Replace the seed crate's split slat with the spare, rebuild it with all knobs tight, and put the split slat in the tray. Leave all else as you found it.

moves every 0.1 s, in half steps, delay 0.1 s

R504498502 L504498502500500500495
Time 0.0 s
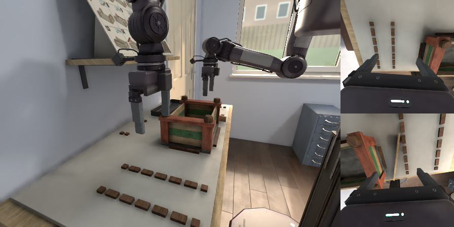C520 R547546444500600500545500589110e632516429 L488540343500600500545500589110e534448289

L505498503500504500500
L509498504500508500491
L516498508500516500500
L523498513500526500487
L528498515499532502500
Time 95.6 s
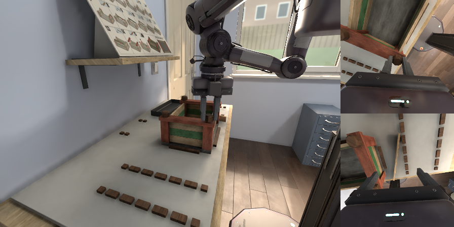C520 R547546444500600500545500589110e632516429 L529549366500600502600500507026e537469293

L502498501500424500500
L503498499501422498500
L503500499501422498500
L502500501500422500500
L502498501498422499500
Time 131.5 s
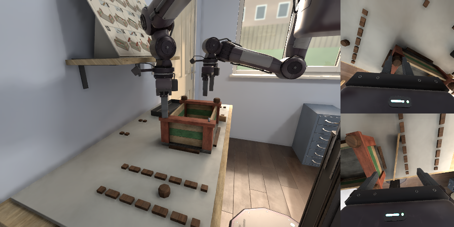C520 R547546444500600500545500589110e632517428 L493550380500600500498500600026e523459315

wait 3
L503498499500500500514
L503498499500500500512
hold
hold
L505498503500510500500
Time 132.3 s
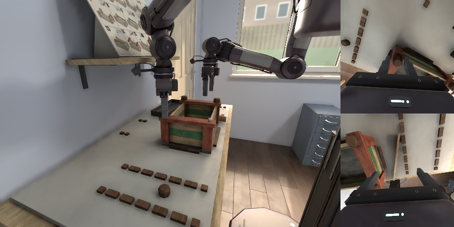C520 R547546444500600500545500589110e632517428 L493550379500600500498500600040e523459315

L507498503500532500500
L508498506500556500500
L505498503500580500500
L504498502500596500500
L502498501499600502500e493482510
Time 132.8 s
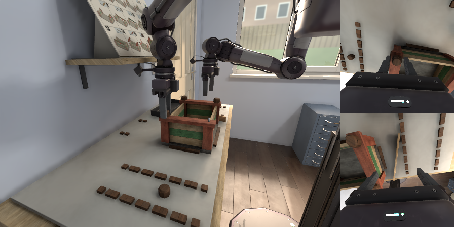C520 R547546444500600500545500589110e632517428 L494550380500600500537500593038e522458315

L502498501499602502500
L504498500500604500500
L504498500500602500500
L503496499500602500500
L504498502500604500500e495480511
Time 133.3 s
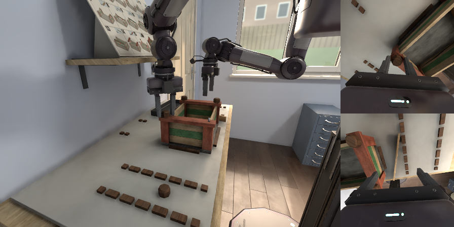C520 R547546444500600500545500589110e631517428 L495550380500600500598500521038e521454316

L504498502500602500500e494478513
L502498501499594502500e497484512
Re497496503 L502498501499574502500e498490508
L504498500500550500500e497492507
L504498500500524500500
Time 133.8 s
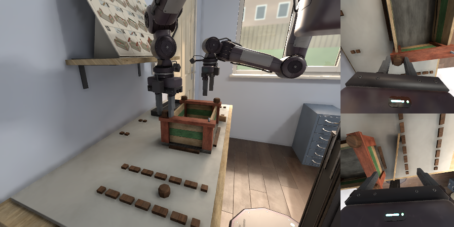C520 R547546444500600500545500589110e632516429 L495550380500600500578500438038e521449318

hold
hold
L504498500500498500462
hold
hold
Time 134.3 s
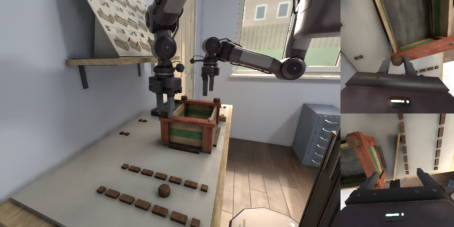C520 R547546444500600500545500589110e631517428 L495550379500600500571500430038e520448317

hold
hold
hold
hold
L503498499500484500500
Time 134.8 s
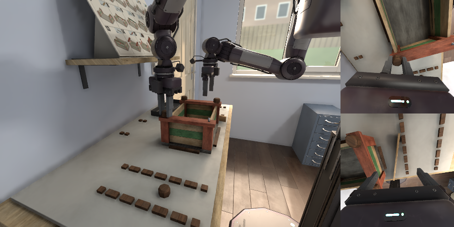C520 R547546444500600500545500589110e631517428 L495549379500600500572500430026e520448317

L503498499500460500500
L504498500500432500500
L504498500500410500500
L504498500500400500500
L504500500500398500500e502514505
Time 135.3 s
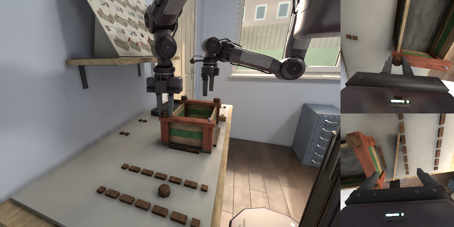C520 R546546444500600500545500589110e631517428 L495549380500600500598500481026e521451316

L504500500500398500500e502512505
L504500500500398500500e500516504
L506500501500398500500e501518503
L507500499500398500500e503518503
L507500499500398500500e503516503
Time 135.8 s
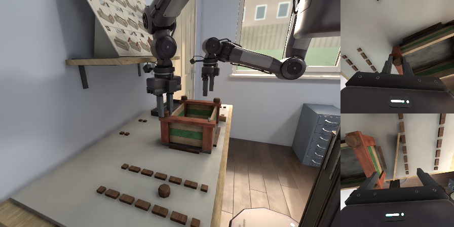C520 R546546444500600500545500589110e632517428 L494549380500600500571500571026e522455316

L507500499500400500500e502516505
L507500499500414500500
L508500502500436500500
L508500502500464500500
hold
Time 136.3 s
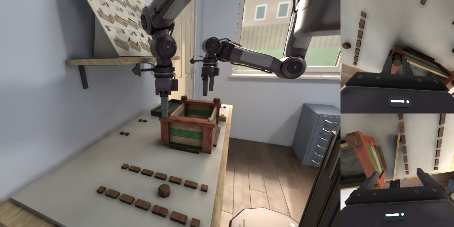C520 R547546444500600500545500589110e632516429 L494549380500600500501500600026e523459315

hold
L504498502500500500500
hold
hold
hold
L504498502500500500514
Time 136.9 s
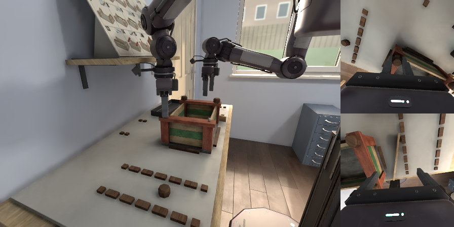C520 R547546444500600500545500589110e632516429 L494549380500600500498500600026e523459315

L504498502500500500512
hold
hold
hold
L504498500500516500500
L504498500500536500500
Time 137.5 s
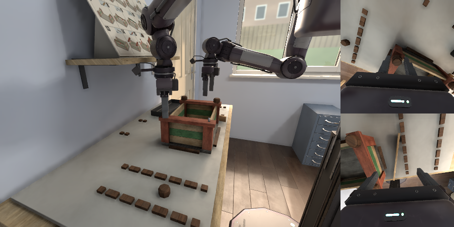C520 R547546444500600500545500589110e632516429 L494549380500600500498500600038e523459315

L504498500500562500500
L504498502500586500500
L504498502500598500500
L504498502500602500500e493482510
L504498502499602502500e493480510
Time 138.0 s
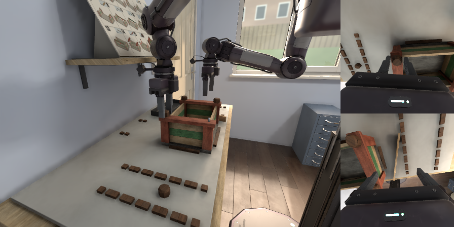C520 R547546444500600500545500589110e632516429 L494549380500600500559500581038e522457315

L502498501499602502500e496484509
L504500500500602500500e496486509
L504498500500602500500
L502498501500602500500
L502498501500602500500
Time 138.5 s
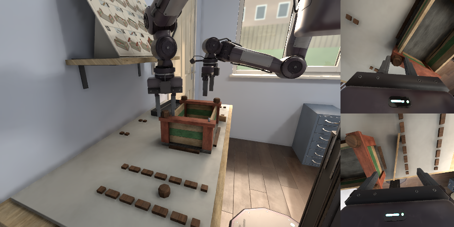C520 R547546444500600500545500589110e632516429 L495550380500600500600500496038e521452316

L504498500500590500500
L504496500500568500500
L504496500500540500500
L504498502499516502500
L502498501499504502500
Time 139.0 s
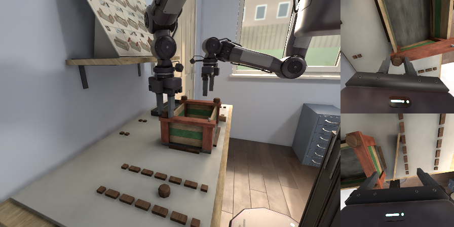C520 R547546444500600500545500589110e632516429 L495549379500600500572500431038e521450317

Le498494504
hold
L504498500500500500462
hold
hold
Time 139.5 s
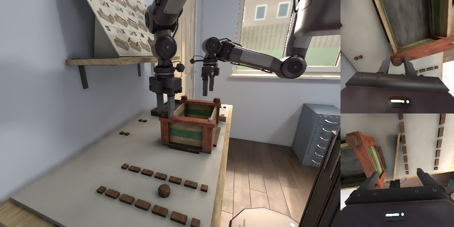C520 R547546444500600500545500589110e632516429 L495549379500600500571500430038e521449317

hold
hold
hold
hold
L504498500500486500500
L503498499500464500500
